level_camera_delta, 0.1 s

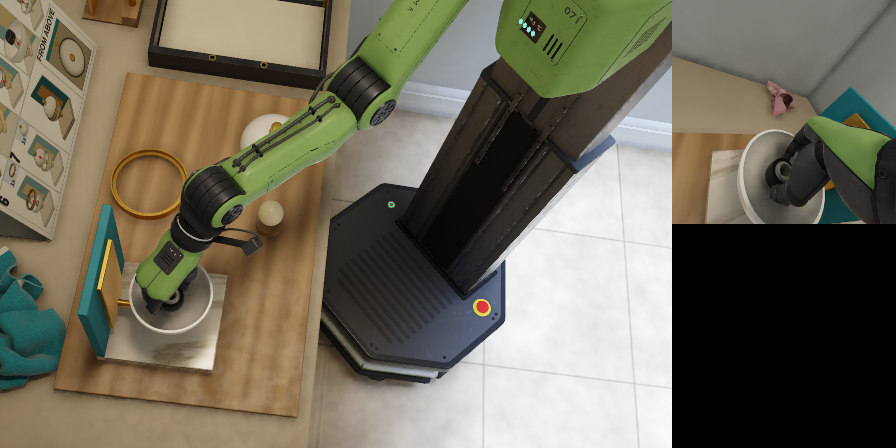R -77 1219 408, 0 100 0, -69 0 -72, 22, tips 14 21 125, 15 71 125, 6 45 69, -10 42 62. Base. Camera 1357, 14 90 41, 99 -15 0

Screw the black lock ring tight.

R500499500500500500506t500496500i501504500m500500499r500500500 B500500500
